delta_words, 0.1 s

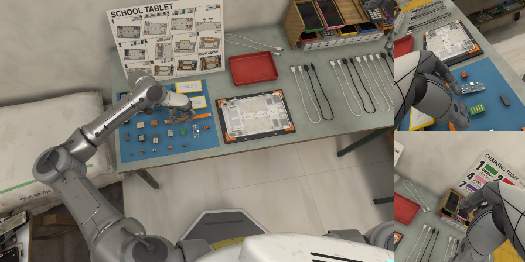R 429 490 460, 0 100 0, -6 0 100, 104, tips 9 -10 133, 25 112 135, 7 113 135, -11 113 131. L -65 902 386, 5 95 -30, -97 -1 -22, 4, tips 17 -36 122, 19 -66 124, 7 -47 80, -11 -43 71. Base. Camera 956, -1 93 36, 100 1 0

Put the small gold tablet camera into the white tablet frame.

R right 0 tipaway 0 L left 47 near 29 cw 1 tipright 1 open 1t500500500i500500500m500500500r500500500 B500500500
